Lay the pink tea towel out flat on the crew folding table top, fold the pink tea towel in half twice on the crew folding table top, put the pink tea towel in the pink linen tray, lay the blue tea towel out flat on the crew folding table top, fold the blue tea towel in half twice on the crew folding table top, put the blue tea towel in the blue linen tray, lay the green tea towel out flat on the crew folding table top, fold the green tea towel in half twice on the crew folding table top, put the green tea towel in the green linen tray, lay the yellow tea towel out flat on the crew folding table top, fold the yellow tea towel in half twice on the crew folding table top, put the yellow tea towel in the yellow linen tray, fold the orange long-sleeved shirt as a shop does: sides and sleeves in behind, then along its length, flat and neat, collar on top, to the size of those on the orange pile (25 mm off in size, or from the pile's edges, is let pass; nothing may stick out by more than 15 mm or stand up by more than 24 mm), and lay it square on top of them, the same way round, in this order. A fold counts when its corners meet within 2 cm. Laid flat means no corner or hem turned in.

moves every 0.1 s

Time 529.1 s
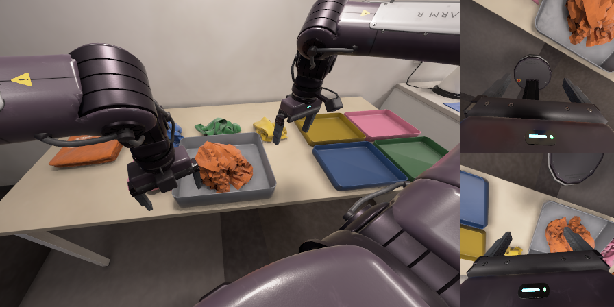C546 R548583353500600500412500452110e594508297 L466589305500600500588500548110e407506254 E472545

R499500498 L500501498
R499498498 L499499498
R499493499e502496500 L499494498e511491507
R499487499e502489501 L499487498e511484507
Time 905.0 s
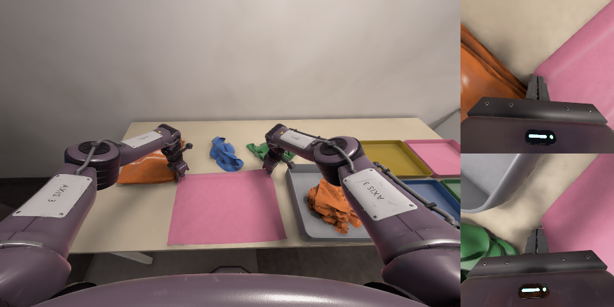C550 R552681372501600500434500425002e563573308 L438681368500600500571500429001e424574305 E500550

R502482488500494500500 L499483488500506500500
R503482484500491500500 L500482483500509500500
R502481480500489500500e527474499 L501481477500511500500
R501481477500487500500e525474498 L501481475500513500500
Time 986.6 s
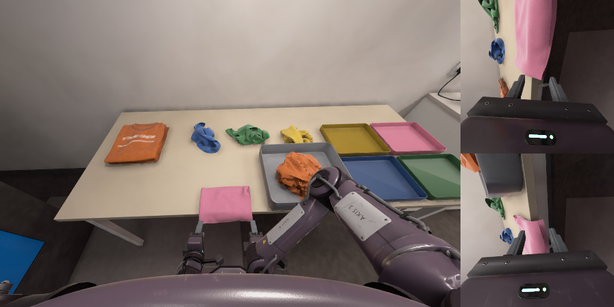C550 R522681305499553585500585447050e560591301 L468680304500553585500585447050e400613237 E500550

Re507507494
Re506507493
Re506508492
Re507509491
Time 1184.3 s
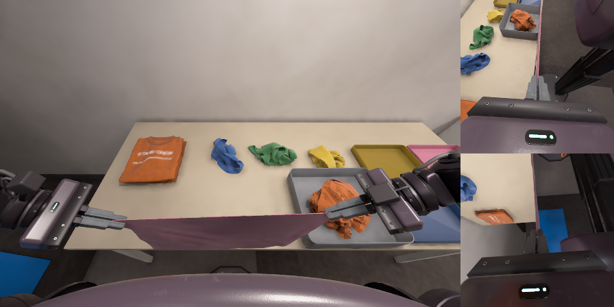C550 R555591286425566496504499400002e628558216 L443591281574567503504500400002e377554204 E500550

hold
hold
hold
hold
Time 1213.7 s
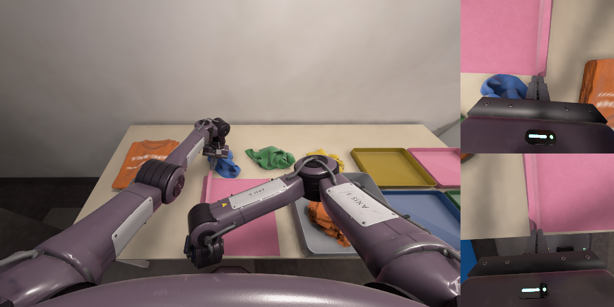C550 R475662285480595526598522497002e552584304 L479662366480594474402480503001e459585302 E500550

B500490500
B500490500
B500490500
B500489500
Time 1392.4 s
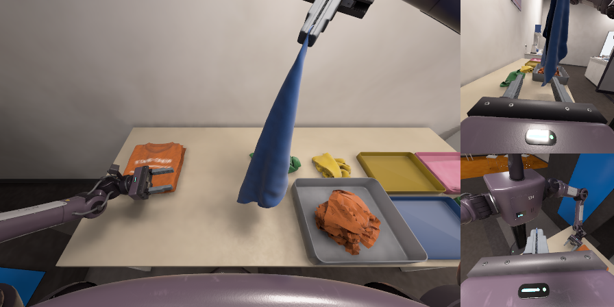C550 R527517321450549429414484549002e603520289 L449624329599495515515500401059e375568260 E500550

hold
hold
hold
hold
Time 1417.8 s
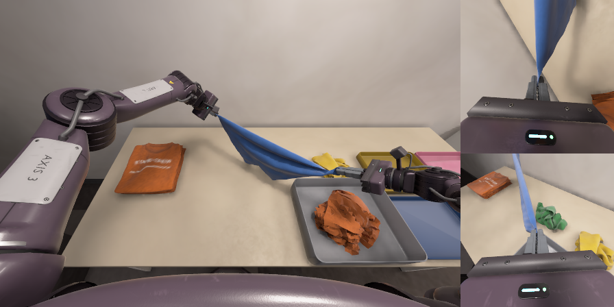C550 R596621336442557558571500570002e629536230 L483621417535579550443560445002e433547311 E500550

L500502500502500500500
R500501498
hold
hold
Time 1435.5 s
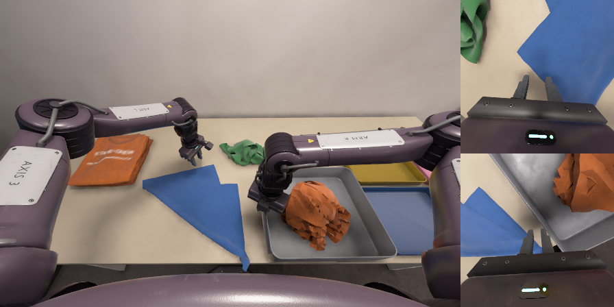C550 R526641307500600498585499448015e592550301 L461650368502600505450505414034e419550309 E500550

R484499512502516500500e491481504 L508497503500498501500e521500506
R484498512501516500503e493489503 L508497502499499501500
R487500512501515500500e496497502 L507497502
R489503511501515499497 L505500500
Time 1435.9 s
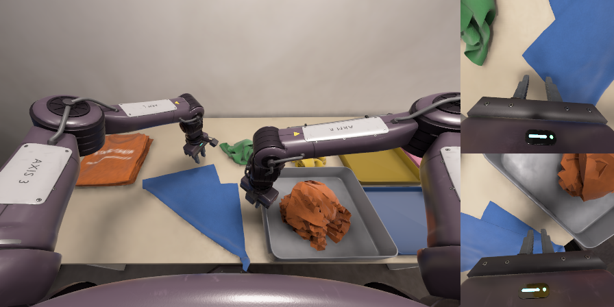C550 R521640312500600499572500431015e585544305 L465648369500600504451504413034e424549310 E500550

R490503512501515499500e498498501 L504499501500499500500
R492504511500515500493e498494500 L503502499
R492502512500516500500e502494499 L503500500
R492502512500516500500e500499500 L504500500
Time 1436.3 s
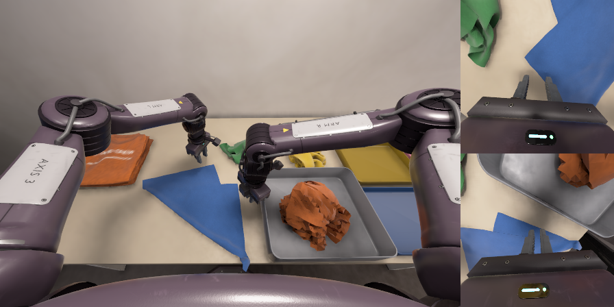C550 R517641319500600500552500414011e580543307 L467648370500600504452503412034e426550311 E500550

R492504511500515500500 L504501499
R492503512501515500500 L503500500
R492504511500516500500 L502501499
R492503512500516500503 L503500500
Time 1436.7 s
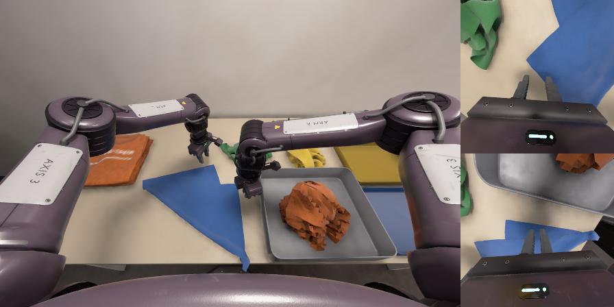C550 R514643324500600500530500404011e577546308 L469649370500600503452503412034e428550311 E500550

R493504512500515500500 L504500499
R493504511500515500497 L504501498
R493504511501515500500e498498500 L504500499
R492503512501516500493e496491501 L503500499
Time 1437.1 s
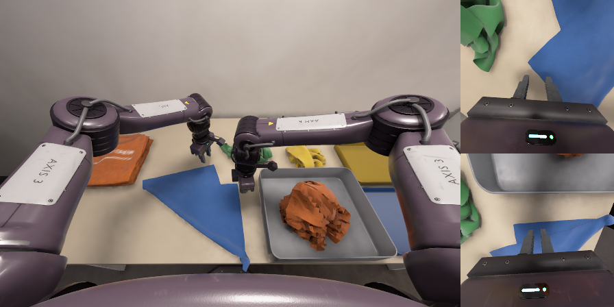C550 R511644329500600499509499400014e573548309 L471649371500600503452503413034e430551311 E500550

R493503512500516500500 L503500499
R493504512500515500500 L503501499
R493505512500515500500 L504502499
R493503513500516500495 L504500499
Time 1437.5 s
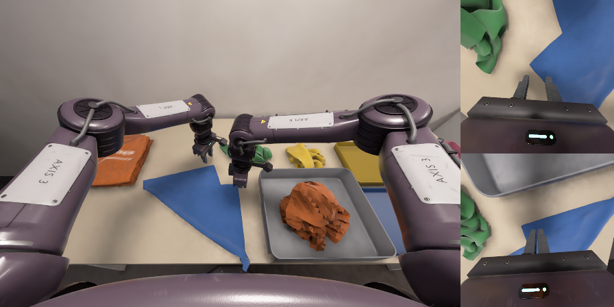C550 R509647334500600500486500401004e569549311 L473650371500600504452503413034e432551312 E500550

R492503511500516500500 L503500499
R492503510501515500500 L502500499
R493503510501514499500 L503501499
R494503510500514499500 L503501499
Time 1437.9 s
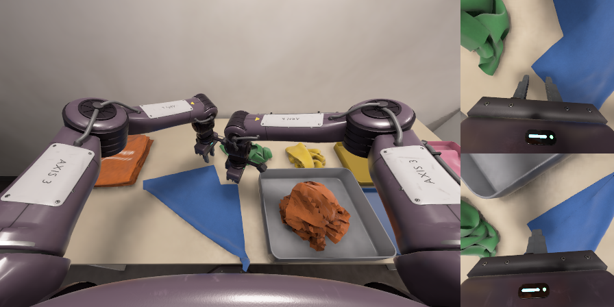C550 R506648340500600500463500407000e565552311 L475649371500600504452503413034e434552312 E500550

R494503507500511500500 L502501499
R496502505500507500500
hold
L499500498
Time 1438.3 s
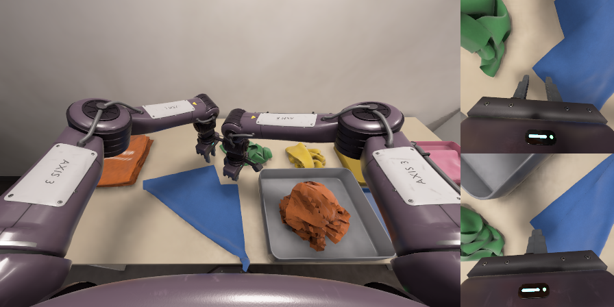C550 R504648343500600499450500414000e562553312 L476650371500600503452503413034e435552312 E500550

hold
hold
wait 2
R498500500
L498501497
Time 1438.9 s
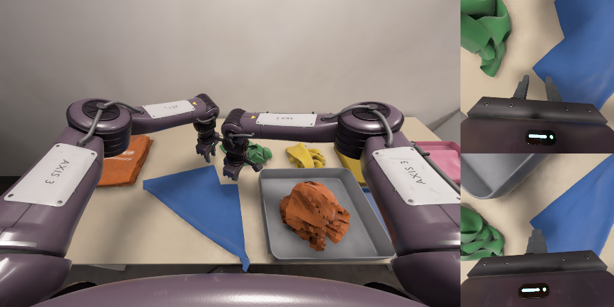C550 R504648343500600499450500413000e562553312 L476649371500600504452503413034e435552312 E500550

hold
L498500498
hold
hold
R499504499 L498504499
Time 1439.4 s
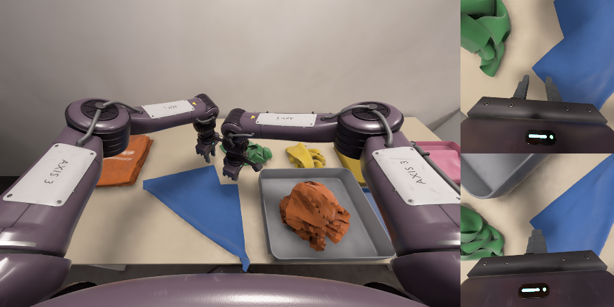C550 R504648343500600499450500413000e562553312 L476649371500600504452503413034e434552312 E500550

R498507499 L498507499
R497514500 L498513499
R496519500 L499518500499500500500
R495522499 L499521500
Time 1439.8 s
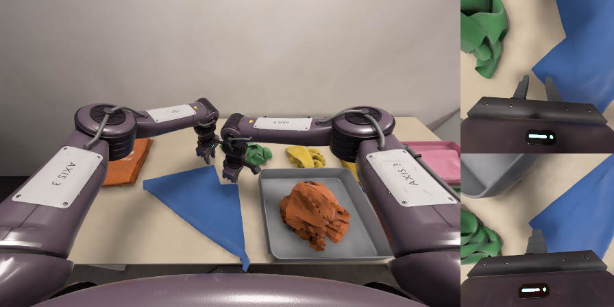C550 R503654343500600499450500413000e560556312 L476655372500600503452502412034e437555312 E500550

R496523500 L499521501499500500500
R495523501 L498521500499500500500
R496523500 L499520500499500500500
R497519500 L499518499
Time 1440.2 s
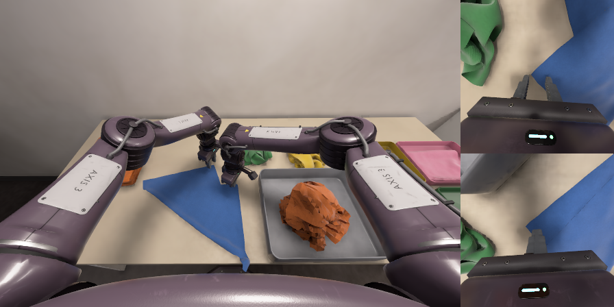C550 R502664343500600499450500413000e557562311 L476664373500600501452500412034e444563311 E500550

R499516500 L499514498
R499512499 L498511498500500500500
R498510498 L498508498
R499507499 L498506497
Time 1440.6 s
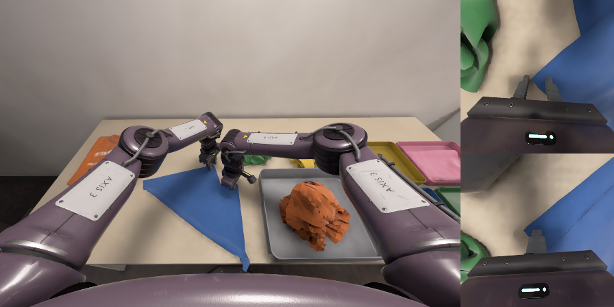C550 R502669343500600499450500413000e555565311 L476669373500600500452500412034e449567310 E500550

R499505500 L498503497
hold
L498503497
hold
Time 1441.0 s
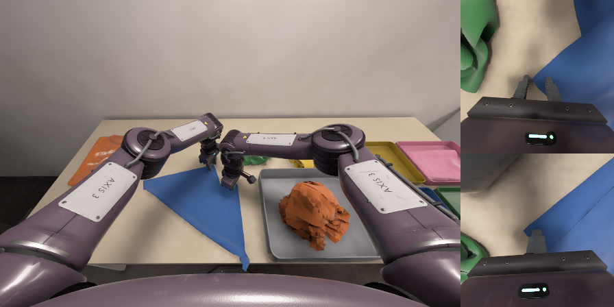C550 R501669344500600500450500413000e554566311 L476669374500600500452500412034e449568310 E500550

hold
L498503497500500500495
hold
hold
L498503497500500500505
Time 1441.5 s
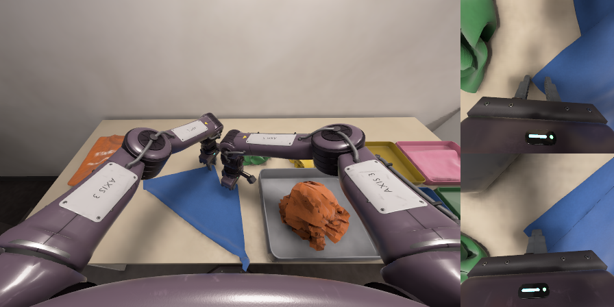C550 R501669344500600500450500413000e554566311 L476669374500600500452500412030e450568310 E500550

L498503497
hold
L498503497500500500495
hold
L497504496500500499490
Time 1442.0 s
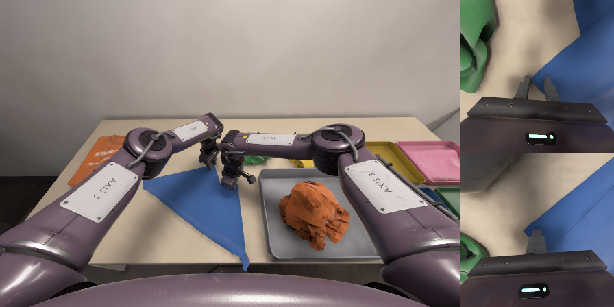C550 R501669344500600500450500413000e554566311 L475669374499600500452500413029e450568310 E500550

L497503495
L497503495500500500490
L497504496501500500495
L497504496501500500492
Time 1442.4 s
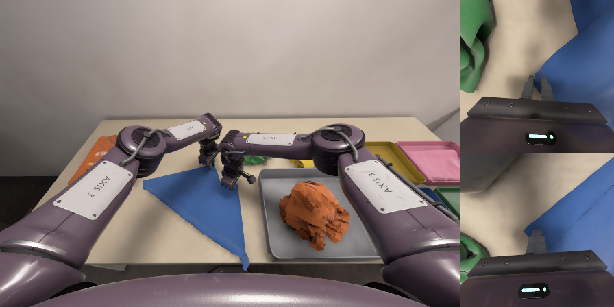C550 R501669344500600500450500413000e554566311 L475669373500600500452500412009e447567310 E500550

L497504496
L498504496500500500497
L497504495
hold
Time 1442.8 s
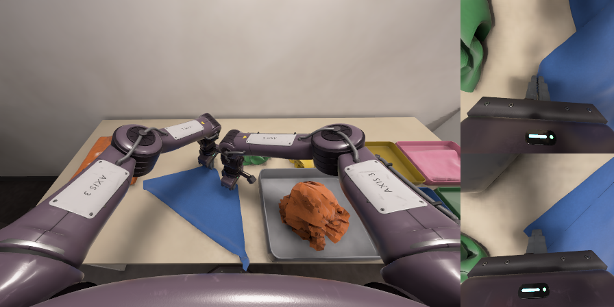C550 R501669344500600500450500413000e554566311 L474669372500600501452501412002e445566311 E500550

L497504495
hold
L497504495
hold
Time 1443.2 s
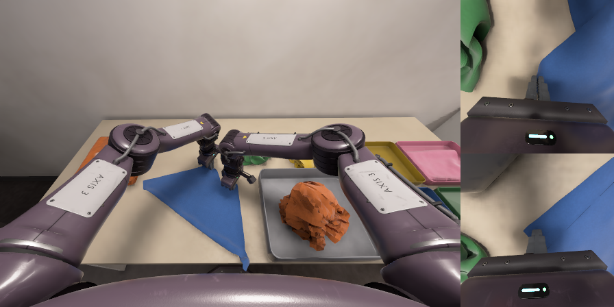C550 R501669344500600500450500413000e554566311 L474669372500600501452501412002e444566311 E500550

hold
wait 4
L497502495
L497499495
L496494495
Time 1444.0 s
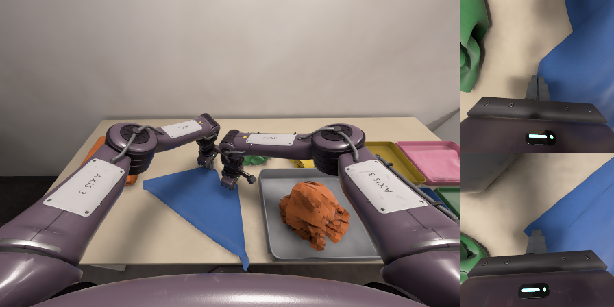C550 R501669344500600500450500413000e554566311 L474669371500600501452500413003e443565311 E500550

R500504499 L495489495
L494486494500500499500
L493485492
R500504500 L489483488500501499500
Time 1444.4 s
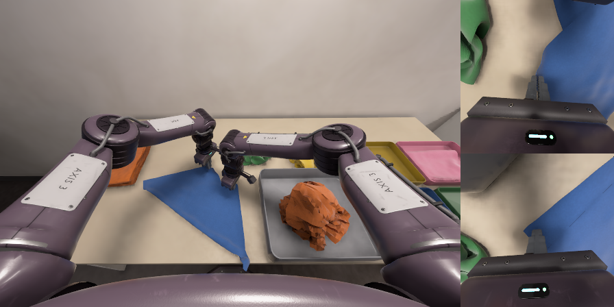C550 R502669344500600500450500413000e555566311 L472662368500600501451501413002e435560311 E500550

R501504501 L486481483500502498500
R501504503 L484479481
R502504504 L484479480499501497500
R502504504 L484479480499502497500e475481493
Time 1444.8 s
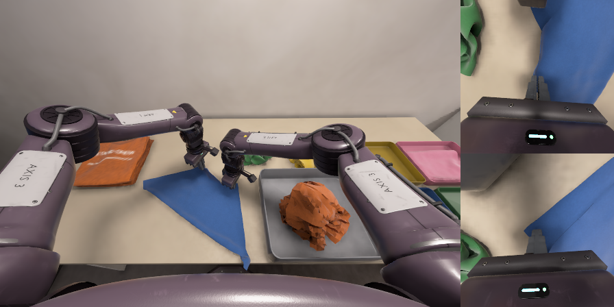C550 R502669345500600499450500413000e555566311 L466653360504600501450503414002e419553309 E500550

R503504503e507497500 L482479479500502497500
R503504503 L482478479500501497500
R503504503 L483479480499501497500
R503504504 L483481480499502498500
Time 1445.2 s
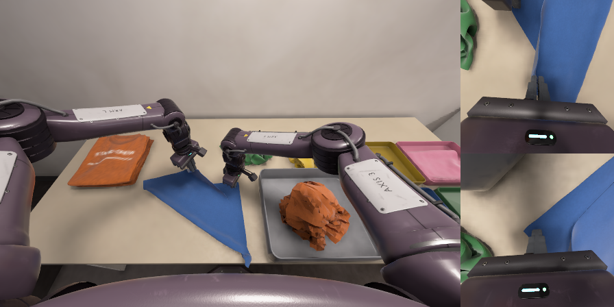C550 R503669347500600499450500413000e555565311 L458643351508600501448505415002e404546303 E500550

R504504505 L482482480500502498500
R504504505 L480484479500502497500
R505504506 L478485477
R505504506 L478484475499501498500
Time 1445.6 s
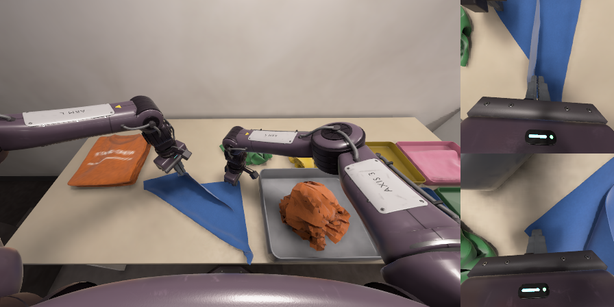C550 R505669349500600499450500413000e555565311 L450635342511599501446507416002e392543294 E500550

R505504506 L479484475500502497500
R505504506 L478485475500502497500
R505504506 L478485475500501498500
R505504506 L479486476500501498500
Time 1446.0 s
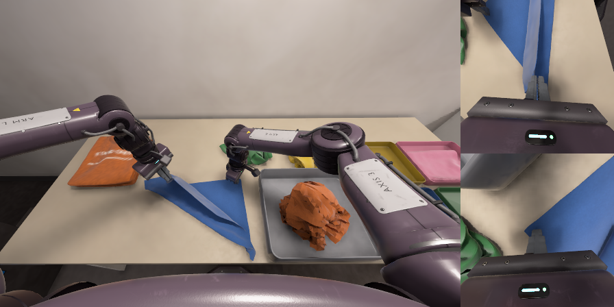C550 R506669352500600499450500413000e555565311 L441628331515599501444509417002e380541281 E500550

R505504506 L479489475499501498500
R504504505 L479496475499502498500
R504504504 L479505476500502499500
R503504504 L478513475
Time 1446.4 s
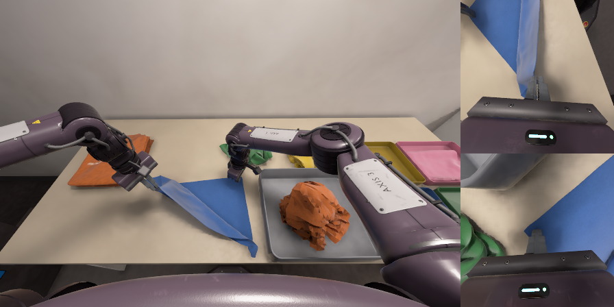C550 R508669354500600499450500413000e554565311 L433626322517599501443510419002e372543267 E500550

R503504505 L478518475500501501500
R503504504 L478520476500502501500
R503504504 L478521476500502501500
R503504503 L478520476500501501500
